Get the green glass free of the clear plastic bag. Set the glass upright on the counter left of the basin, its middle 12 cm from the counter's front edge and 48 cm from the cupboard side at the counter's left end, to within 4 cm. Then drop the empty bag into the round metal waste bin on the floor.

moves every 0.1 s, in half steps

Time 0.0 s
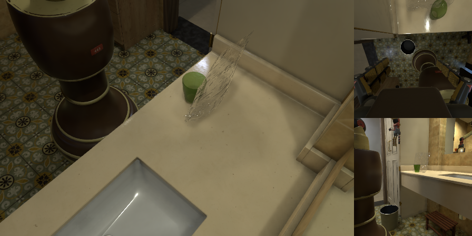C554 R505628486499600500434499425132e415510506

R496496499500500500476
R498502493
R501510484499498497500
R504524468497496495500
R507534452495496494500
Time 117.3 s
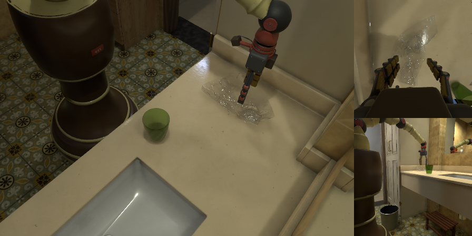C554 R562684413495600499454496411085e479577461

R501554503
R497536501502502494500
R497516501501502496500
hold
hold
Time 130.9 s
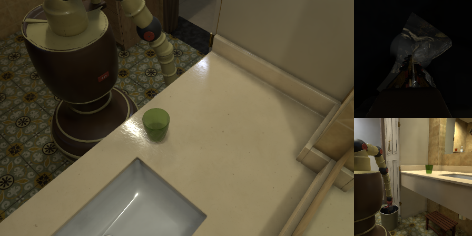C554 R503874517500600499451499413002e474704515

R500526500e500534500
R497524501e501532498
R497522501e501530498
R500520500e501528498
R500516500e501524498
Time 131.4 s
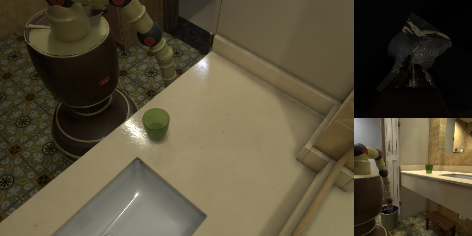C554 R503881517500600499451499413002e474711515

Re503514499
hold
hold
hold
R500498500
R500498500500500500537
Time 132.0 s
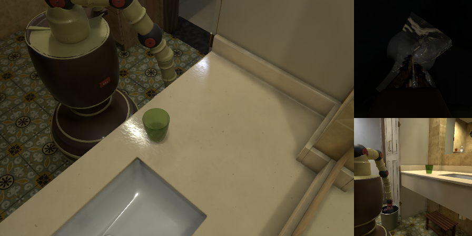C554 R503882517500600499451499413002e475712515

hold
hold
hold
hold
hold
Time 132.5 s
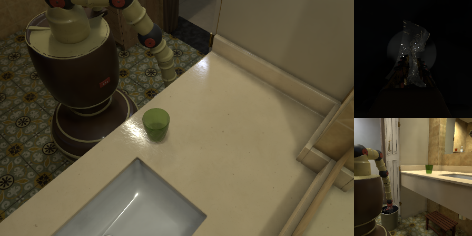C554 R503882517499600499451499413028e475713515

hold
hold
R500494500
R500482500
R500466500
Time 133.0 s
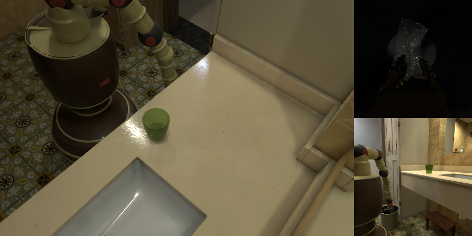C554 R503880517500600499451499413039e475711515

R500444500501500498500
R498426499
R500406500
R500392500502500501500
R500384500
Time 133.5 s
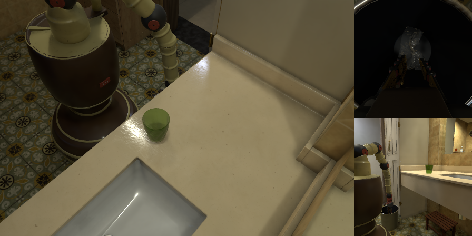C554 R503857517501600500451501413039e479689515

R501384498
R498384499
R500384500
R500384500
R500388500
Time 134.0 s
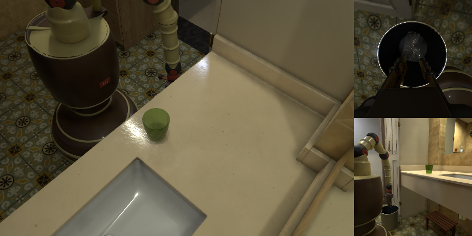C554 R503827517502600500452501413039e479659515

R498400499
R500414500
R498436499
R498456499
R498476499
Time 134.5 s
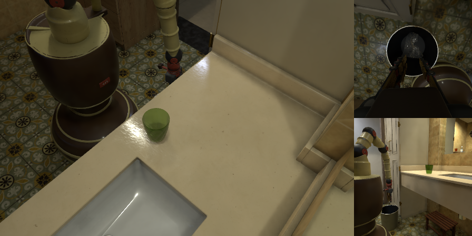C554 R503810517501600500451501413039e476641515

R500490500500500500500
hold
hold
hold
hold
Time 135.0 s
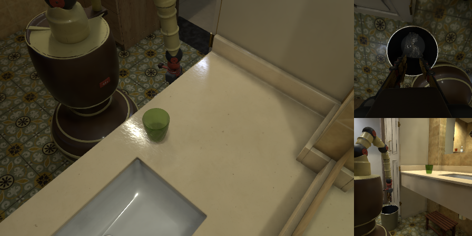C554 R503810517501600500451501413039e476640515

hold
hold
hold
hold
hold
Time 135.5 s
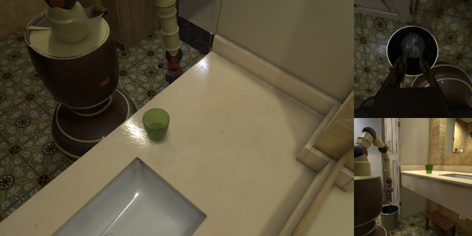C554 R503810517501600500451501413039e476640515

done
